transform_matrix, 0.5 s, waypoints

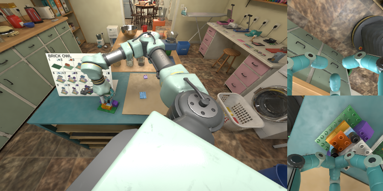R 468 -224 957, 0 0 -100, 60 -80 0, 0, tips 0 -6 132, 5 3 132, -6 3 132. L 361 426 1093, -1 0 -100, 21 -98 0, 27, tips 0 22 133, 18 -11 133, -18 -10 133. Base. Head -54 50. Camera 71 -61 1433, 38 -52 -77, -81 -59 0
right matrix: 0.803 0.596 0.004 0.468 0.596 -0.803 0.000 -0.224 0.004 0.002 -1.000 0.957; gripper: 0.000; thumb: 0.000 -0.006 0.132; index: 0.005 0.003 0.132; middle: -0.006 0.003 0.132
left matrix: 0.978 0.210 -0.006 0.361 0.210 -0.978 0.000 0.426 -0.005 -0.001 -1.000 1.093; gripper: 0.027; thumb: 0.000 0.022 0.133; index: 0.018 -0.011 0.133; middle: -0.018 -0.010 0.133
base: 0.000 0.000 0.000
head: -0.941 0.873

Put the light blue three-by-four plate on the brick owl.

right matrix: 0.802 0.597 0.005 0.468 0.597 -0.803 0.001 -0.225 0.004 0.002 -1.000 0.976; gripper: 0.040; thumb: 0.000 -0.028 0.133; index: 0.024 0.014 0.133; middle: -0.025 0.014 0.133
left matrix: 0.978 0.210 -0.006 0.361 0.210 -0.978 0.001 0.426 -0.005 -0.002 -1.000 1.093; index: 0.018 -0.010 0.133; middle: -0.018 -0.011 0.132
